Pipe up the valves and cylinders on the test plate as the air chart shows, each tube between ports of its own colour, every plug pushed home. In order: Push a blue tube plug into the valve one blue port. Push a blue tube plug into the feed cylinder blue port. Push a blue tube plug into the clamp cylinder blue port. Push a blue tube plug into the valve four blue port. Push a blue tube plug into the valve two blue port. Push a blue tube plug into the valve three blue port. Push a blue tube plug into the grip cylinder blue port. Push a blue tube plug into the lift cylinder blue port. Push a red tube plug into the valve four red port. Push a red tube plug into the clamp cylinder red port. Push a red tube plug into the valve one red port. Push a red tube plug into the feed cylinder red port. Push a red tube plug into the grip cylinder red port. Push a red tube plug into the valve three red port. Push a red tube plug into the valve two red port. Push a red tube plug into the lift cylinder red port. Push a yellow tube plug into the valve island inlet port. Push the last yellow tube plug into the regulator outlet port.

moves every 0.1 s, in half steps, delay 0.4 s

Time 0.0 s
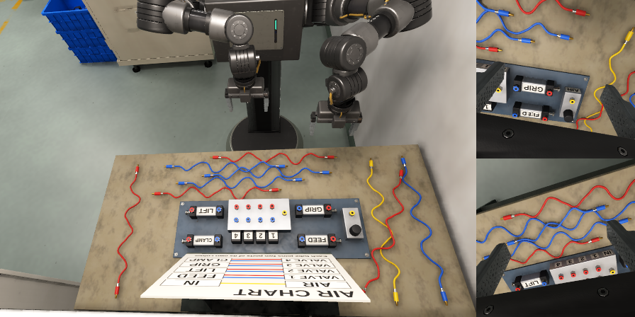C560 R491692408500600500600500491110e435611433 L557692378500600500600500491110e599618422

hold
R500496500 L500496500
R500486500e500486500 L500486500e500486500
R500472502e500470500 L500470502e500470500
R500458502e500460500 L500458502e500460500
R500448502e500454504 L500448502e498454502
R500448500e500454504 L498448500e498454502
R500454500e500456502 L498454500e498456500
R500460500e500460500 L500460500e500460500
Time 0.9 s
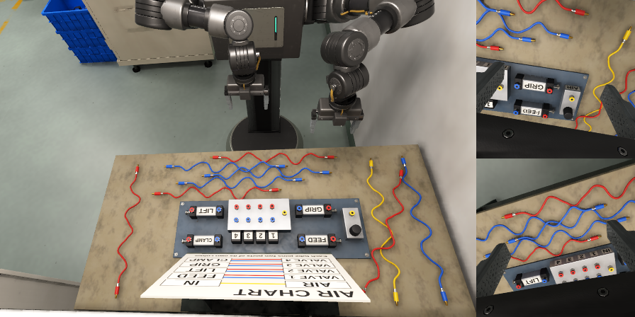C560 R491687408500600500600500491110e435608433 L557687378500600500600500491110e598615423

R500464500e500462498 L500464500e500462500
R500462500e500462498 L500462500e500460500
R500458500e500458500 L500458500e500460500
R500456500e500456500 L500456500e500458500
R500456500e500456500 L500456500e500456500
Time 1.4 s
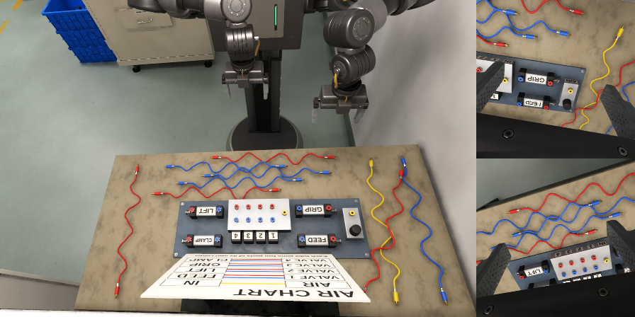C560 R491675408500600500600500491110e435596434 L557675378500600500600500491110e598603423

R500458502e500458500 L500458500e500458500
R500464500e500462498 L500462500e500462500
R500472500e498466496 L500472500e502466498
R500486500e498480494 L500486500e504480496
hold
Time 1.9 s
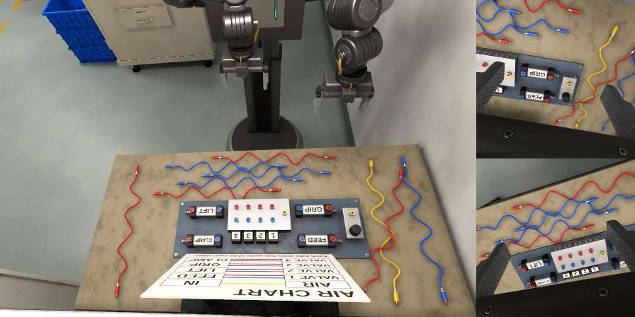C560 R491663408500600500600500491110e435585434 L557664378500600500600500491110e598592423

hold
hold
hold
R480490507498508494460e468490511 L489492516498508502460e502486510
R460484513498518488460e431482521 L475488531496518504460e507472522
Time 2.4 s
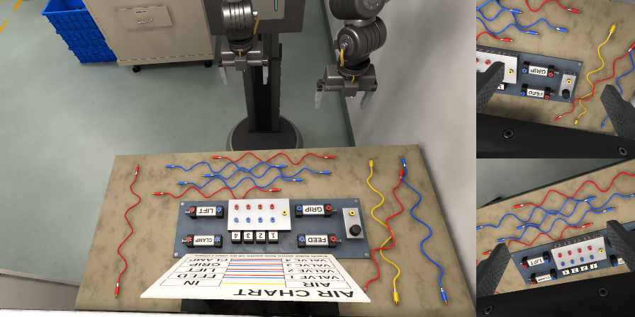C560 R491659408500600500600500491110e435578433 L557659378500600500600500491110e599585422

R437474520497532484460e399486528 L466480545494528506460e511460532
R425464527495542482500 L458474552492538506460e513456538
R429456531495548482460 L452470556490546510460e517466535
R445452532495548484460 L450470556490550512460e519478527
R461454527497544486463 L452470556490552512472e517482523
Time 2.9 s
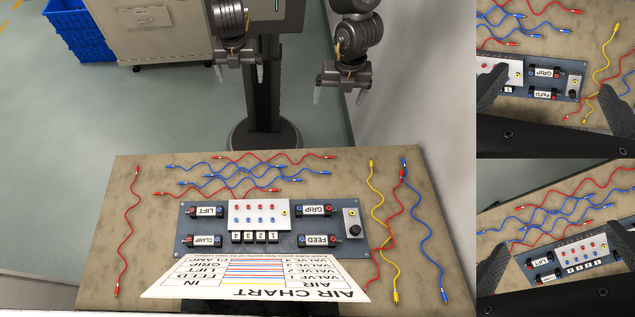C560 R486657410505600498598495482103e428576435 L554658382498600499598502482094e599583424

R473460525500536490500 L454470554490552510500
R477470519500526494500 L450472552490552508500
R478476513500518496500 L446474552490552506500
R486486507 L444476548490548504500
L447478542492542502500
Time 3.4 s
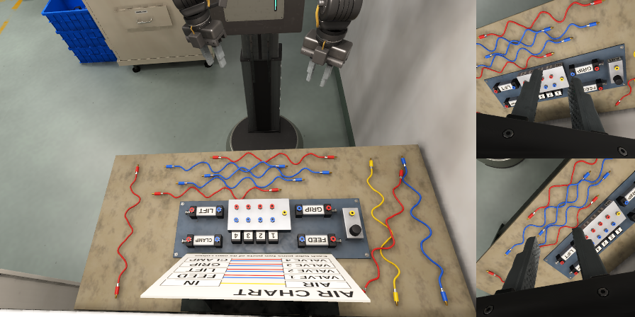C560 R470646417518598489581480444032e401574445 L541650397487599492581506442030e604574433

R500500498500500500500 L457482538494536500500
L465488533494528500500e480482509
L471490529496520500500
L479490525498514500500
L487494514
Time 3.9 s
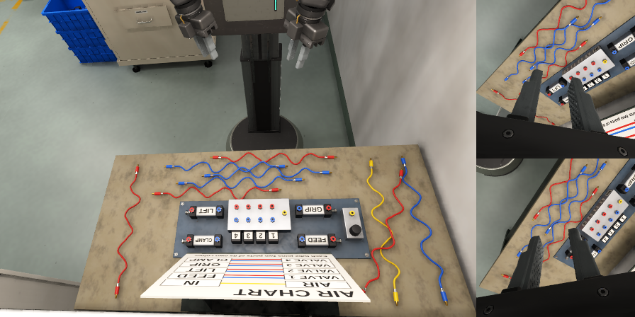C560 R467641420519597487574477436030e395573450 L527643409480598491548502413030e602570436

L496498504
hold
hold
hold
hold
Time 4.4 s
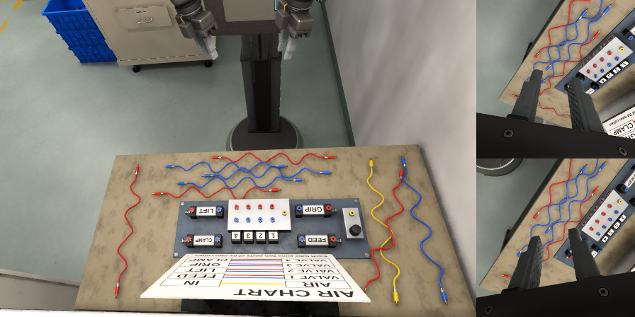C560 R467641420519597487573477436030e395573450 L521641415479597491536499407030e597567437

B504500501
B515500503
B531500505
B544500507
B551500509
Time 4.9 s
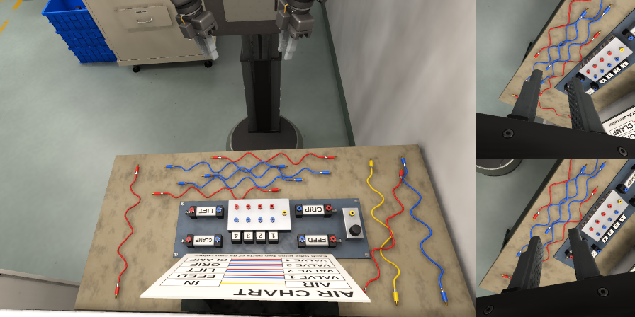C560 R467641420519597487574477436030e395573450 L521641415479597491536500407030e598567437

B552500509
B546500508
B537500507
B520500504
hold
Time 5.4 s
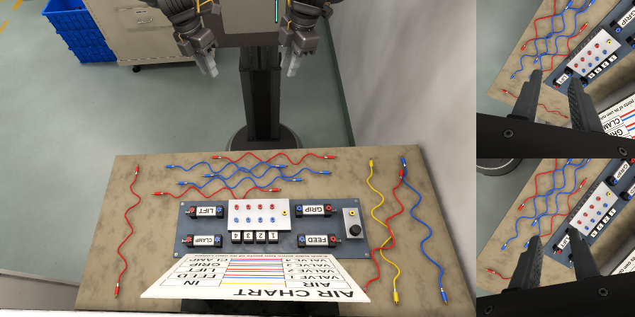C560 R468642398519597487575477438030e395573431 L522642395479597491538500407030e598567421

hold
hold
hold
hold
hold
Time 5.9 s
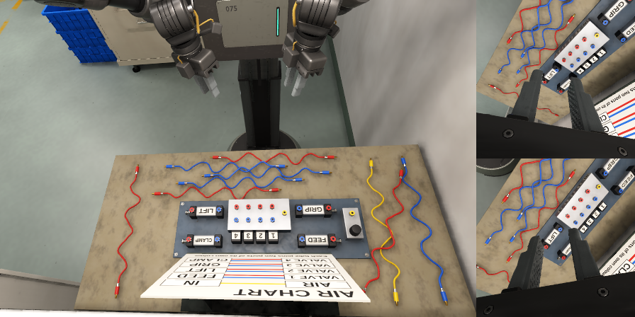C560 R469642385519597488576478439030e396573413 L523642382479597491539500408030e598567408

hold
hold
hold
hold
L514516496498506500492
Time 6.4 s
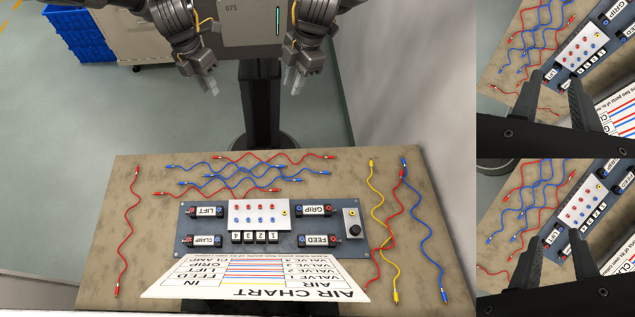C560 R468642385519597488576477439030e395573413 L523642382479597491539500408030e598567408

L530536494498514500500
L546554496494522500500
L558566498492530500500
L566578496490536498500
L570586494488542496500e560556494
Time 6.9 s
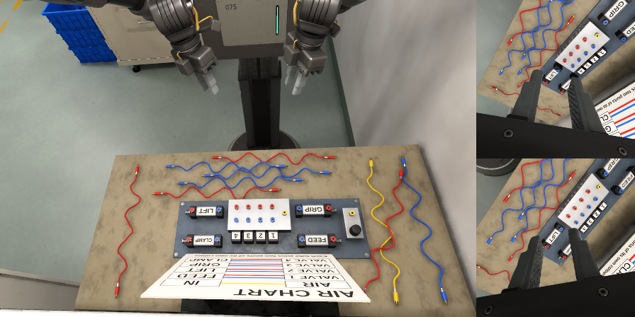C560 R468641386519597488576477439030e395573413 L524644383479597490537499407024e599568408

L568590492488546496500e560560496
L566590492488546496500
L564586492486546494500
L564584494486548492500
L560582494488548490500
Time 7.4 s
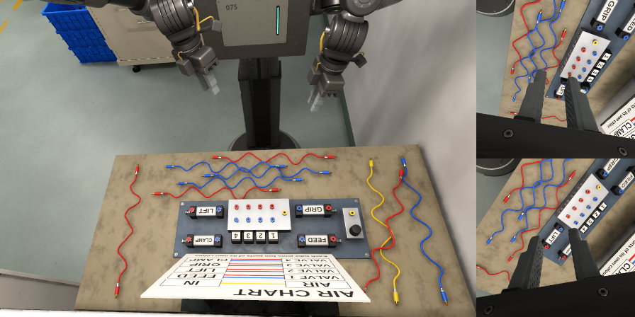C560 R469641386519597488576477439030e395573413 L541664381477597489505490401022e614580405

L558584494488548490500e534558502
L558582494488550488500
L560578494488550486500
L564574492490550482500
L570572490490550480500
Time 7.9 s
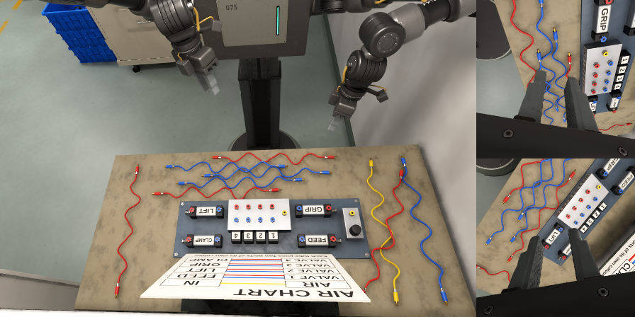C560 R469641385519597488576477439030e395573413 L557687379478597489462481410022e627598404

L576570490492548478500e522554508
L580566492494548476500
L584556494500546476500e518542512
L590550498504544474500e518542514
L598542502510540474500e514526512
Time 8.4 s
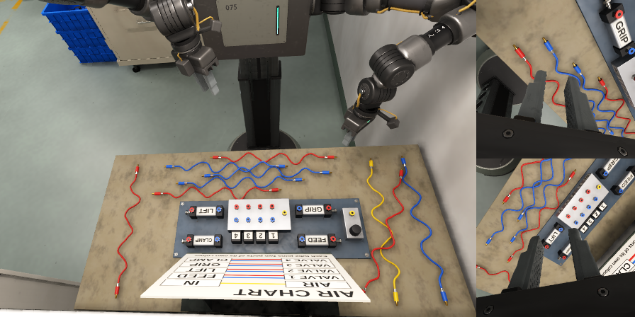C560 R469641385519597488576477439030e395573413 L575707377487598488423483439022e635612406

L604538506518536476500
L604534508528530480500
L602532508534524486500
L600534506542520494500
L598536506544514500500
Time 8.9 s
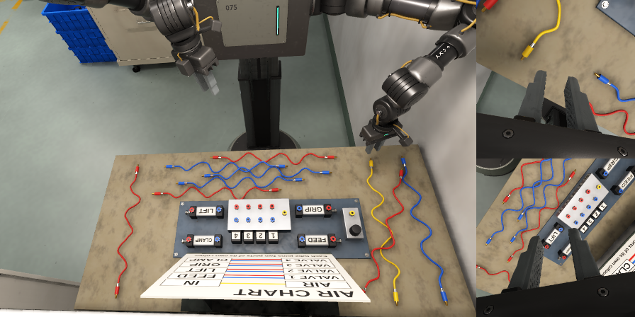C560 R469641385519597488576477439030e395573413 L599722377506600494403504474022e640623409

L588538506542510506500
L576540506536508508500
L560546504522506504500
L546552502510504502500
L530548502502502500500
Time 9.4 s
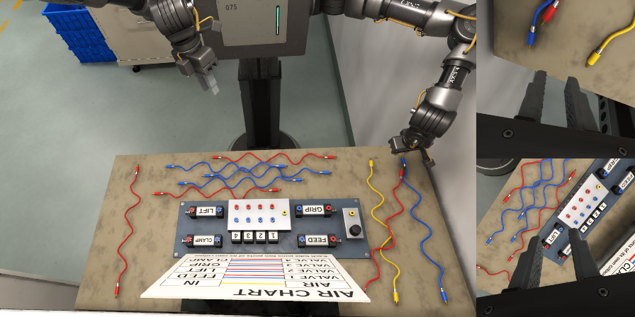C560 R469641385519597488576477439030e395573413 L626731379513595527401515497022e637628406

L516536502
L506520502
hold
hold
hold
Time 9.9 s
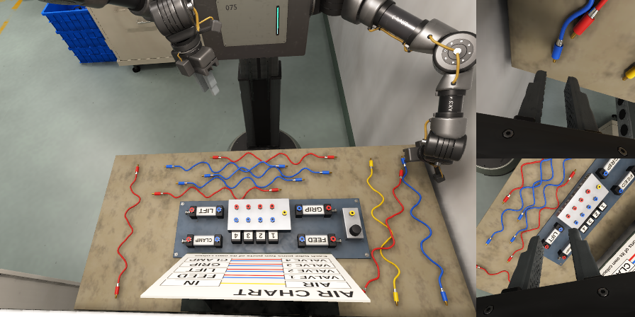C560 R469641385519597488576477439030e395573413 L639744380511591541401511503022e629639398

L500512506
L500528514
L502542518e506538512
L504552518498498502500e506542512
L506550516e500534506
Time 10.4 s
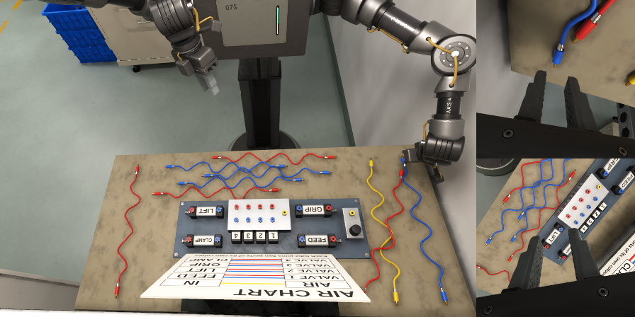C560 R468641385519597488576477439030e395573413 L639745380511591540401511503022e629641398

L506540510e498532506
L502528504e496530502
L502520502e496522502
L500512500
L500504500
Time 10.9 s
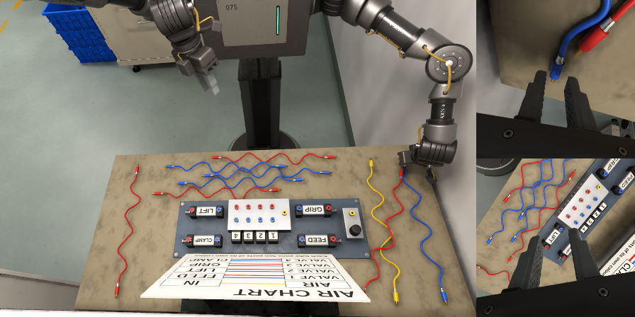C560 R469641385519597488576477439030e395573413 L640757385510591540401510502022e630649400

hold
L500498500500500500478
hold
L500500500
hold
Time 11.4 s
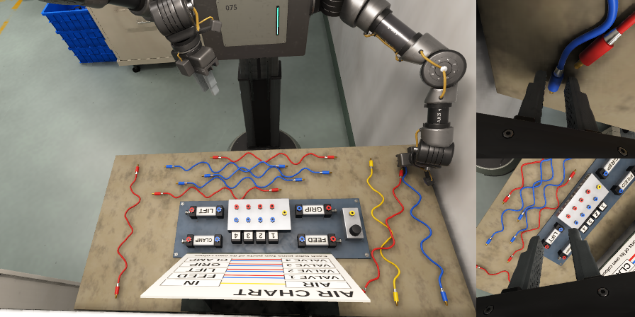C560 R469641385519597488576477439030e395573413 L641761385510591540401510502022e629654400

L500498500
L498486500
L498472500
L498458500
L496450500
L496452502
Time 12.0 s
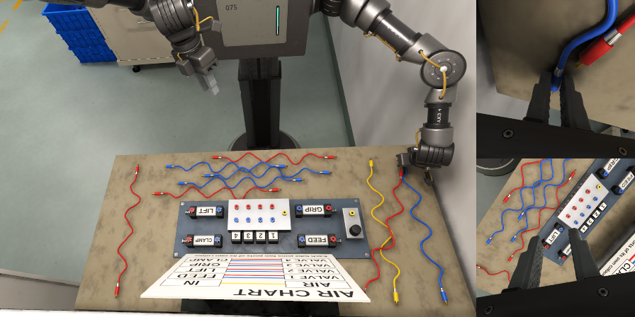C560 R469641385519597488576477439030e395573413 L641761385510591540401510502012e629654400

L496458502
L498474502
hold
hold
hold
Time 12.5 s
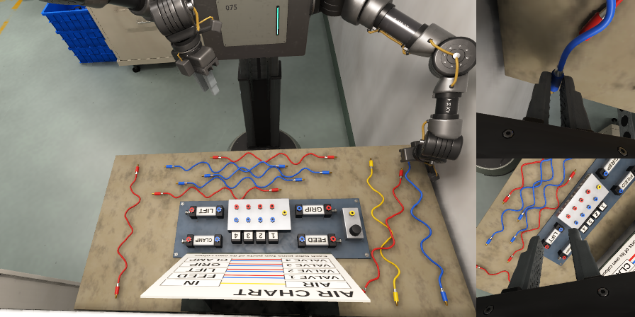C560 R469641385519597488576477439030e395573413 L640750385510591539401510502012e633646402

L498486518
L492470536500506502500
L468468550504518512500
L442478556510532522500
L420492554514538528500
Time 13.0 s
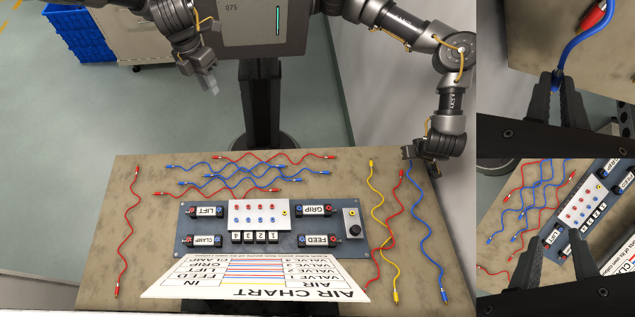C560 R469641385519597488576477439030e395573413 L640747385510591540401510502012e634644403

L404504546514538530500
L390510546512534534500
L382510546508530536500
L382506546506524538500e492514492
L378504544502520540500e492514492
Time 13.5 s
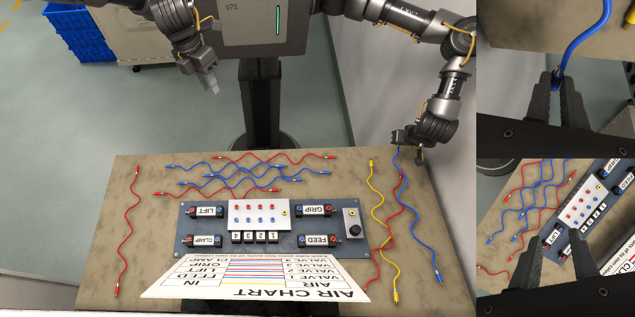C560 R469641386519597488576477439030e395573413 L629741397507590543403497522012e640640410

L376500534500514542500
L376498526496510542500
L374490516490508544500
L372482510486504544500
L376478504480498542500e506518512
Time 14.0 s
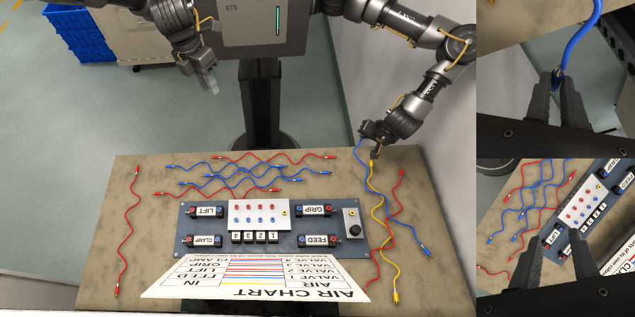C560 R469641385519597488576477439030e395573413 L599743409491587548418466545012e638643408

L376476500474494540500e508516514
L382476492466492538500
L386476482460490534500
L394480468456488528500
L398484456450486524500
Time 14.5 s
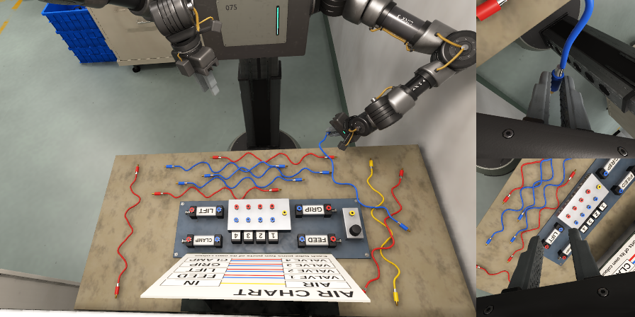C560 R469641385519597488576477439030e395573413 L566740413462583541438444555012e638649409

L408488438448484518500
L420490420446480512500e472552490
L436492404446476508500e470554492
L452496392448474506500e472562502
L468498384452470506500e474568512
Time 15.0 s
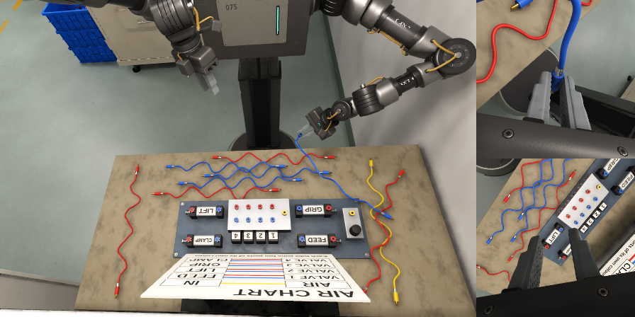C560 R469641385519597488576477439030e395573413 L537735406438578506447453570012e637657411

L482496380454466504500
L490492376458462504500
L490490376462460506500
L486492374466460506500e432574502
L482496374470462506500e418562486
